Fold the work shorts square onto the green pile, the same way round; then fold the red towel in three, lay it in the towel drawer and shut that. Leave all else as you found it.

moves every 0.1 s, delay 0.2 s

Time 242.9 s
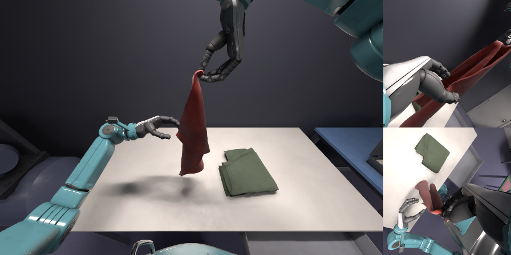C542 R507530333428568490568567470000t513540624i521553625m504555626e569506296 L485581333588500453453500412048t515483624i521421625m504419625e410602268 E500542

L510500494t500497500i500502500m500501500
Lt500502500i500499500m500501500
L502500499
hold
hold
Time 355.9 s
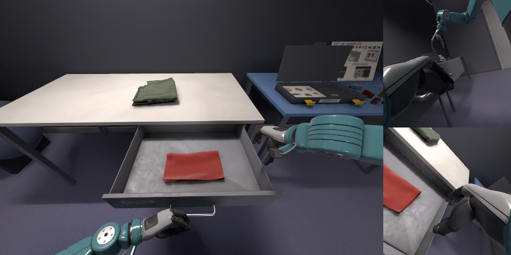C542 R561592320500600505498495600072t515503625i521590625m504590625e627543259 L495634273574567499443563447000t515459624i521449625m504451624e389598224 E500542

L500499502500499500500
L500500506501498500500
L500500511502496501500
L500500515502495501500t500498499i500503499
L500500519503494502500e501501509
L500501524503493502500m500498501e502502511
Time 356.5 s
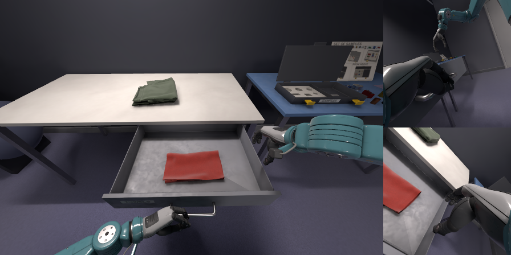C542 R561592320500600505498495600072t515503625i521590625m504590625e627543259 L495634277574567503444563446000t515460624i521449625m504453624e389599224 E500542

L500501525503492502500t501496499i499503499e503502511
L499501525503492502500e504503510
L499501525504492502500e504503510
L500501525504492502500
L500501525503492502500
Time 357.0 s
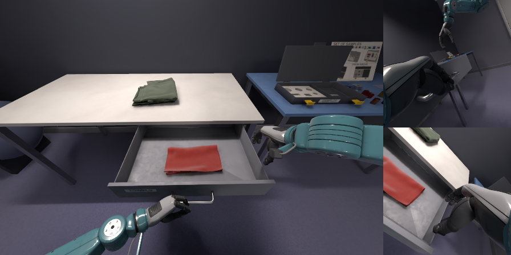C542 R561592320500600505498495600072t515503625i521590625m504590625e627543259 L495634288570569516449565443000t515460624i521450625m505452624e391600229 E500542

L499501525503492502500
L499501525504492503500t500497499i500502499
L499501525504492503500
L499500525503492502500
L499500525503491502500
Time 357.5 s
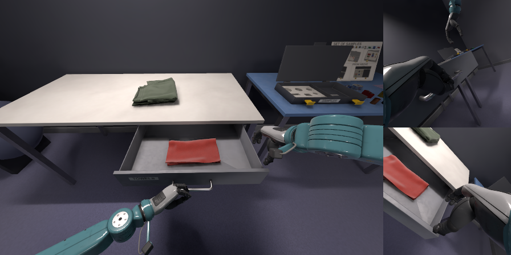C542 R561592320500600505498495600072t515503625i521590625m504590625e627543259 L495634300565570529455567441000t515460624i521449625m505452624e393602235 E500542

L500500525503492502500
L500501525503492502500
L499501525503493502500t501496499i500503499
L499500525503493502500
L499500525502493502500
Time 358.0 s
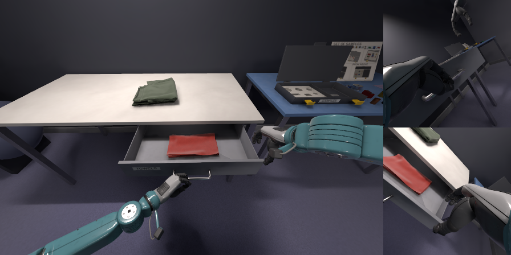C542 R561592320500600505498495600072t515503625i521590625m504590625e627543259 L496635312558570541460568439000t515460624i521449625m505453624e397604241 E500542

L499500525502493502500i499503499
L499501525502494502500
L499500526502494502500
L499500526502493502500
L499500526502493501500
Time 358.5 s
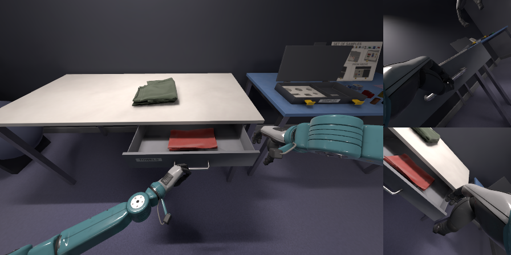C542 R561592320500600505498495600072t515503625i521590625m504590625e627543259 L496634323551571549465569437000t515460624i521449625m505453623e402605247 E500542

L500501525502493501500
L499500525502493502500t500497499i500502499
L499500525501494502500
L499500526501494502500
L499500526502494502500
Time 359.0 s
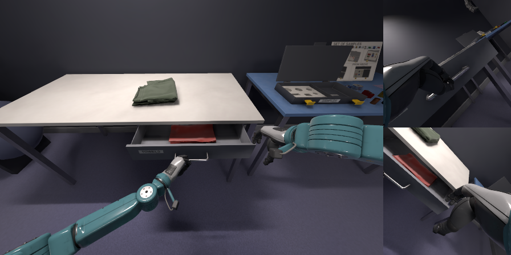C542 R561592320500600505498495600072t515503625i521590625m504590625e627543259 L496634335544570556470570436000t515460624i521449625m505453623e408606252 E500542

L499500525501494502500
L499500525501494501500t500496499i500503499
L499500526501494501500
L499500525501494502500
L499500524500495502500
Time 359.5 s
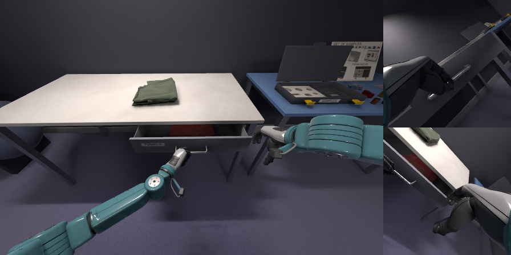C542 R561592320500600505498495600072t515503625i521590625m504590625e627543259 L496634347536570562475571434000t515460624i522450625m505454623e415606258 E500542

L499500520500496501500i499503499
L499500517501496501500
L499500512
hold
L498500503
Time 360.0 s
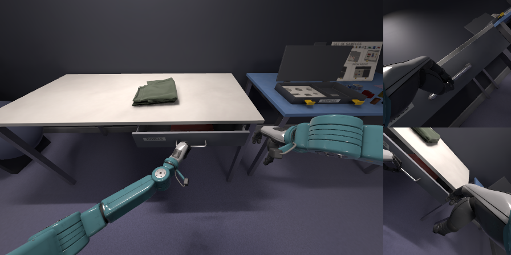C542 R561592320500600505498495600072t515503625i521590625m504590625e627543259 L496634356530570564478571433000t515460624i521450625m505453623e420606263 E500542

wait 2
L498500504
L498500507
L498500511500499500500
L498500513
L498500514500498501500
